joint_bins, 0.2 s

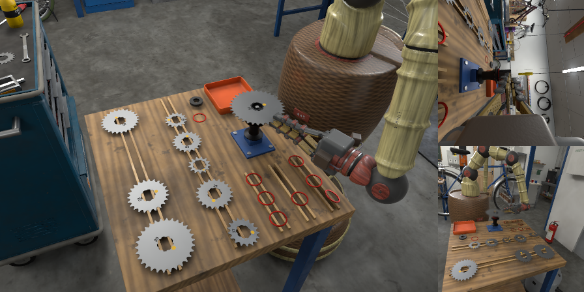R joints -40 32 56 72 -53 103 74, 440 67 129, 2 -100 2, 1 2 100, 1. Torso joints 255. Base. Camera 1000 391 668, -51 -48 -71, -71 71 3

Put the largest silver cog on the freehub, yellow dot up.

128 130 128 127 128 128 129 0 128 128 128 128
